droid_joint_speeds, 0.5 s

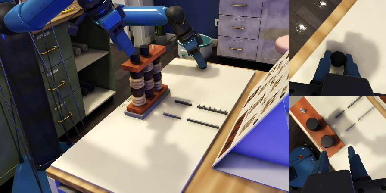R joints -16 38 81 23 -103 -50, 634 33 247, 12 43 -89, 97 -26 1, 41. L joints 22 17 76 -11 -68 25, 581 462 30, 33 33 -89, 71 -71 0, 29. Torso joints 780. Base. Camera 1271 -483 559, -64 58 -50, 70 71 -7

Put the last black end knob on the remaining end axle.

[0.07, 0.01, -0.02, 0.02, -0.02, -0.06, 0.57, -0.02, -0.02, 0.19, 0.02, -0.17, -0.06, 1.00, 0.000, 0.000, 0.000, 0.000]
